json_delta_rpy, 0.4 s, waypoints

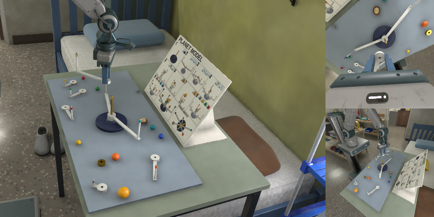R 551 26 195, -1 1 -100, -36 -93 0, 29. Base. Camera 327 -1138 865, 31 77 -56, 95 -31 9

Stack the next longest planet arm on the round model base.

{"arm": {"position": {"x": 18.8, "y": -31.4, "z": 1.0}, "rotation": {"roll": -0.3, "pitch": -0.2, "yaw": -15.5}, "grip": 0.00}}
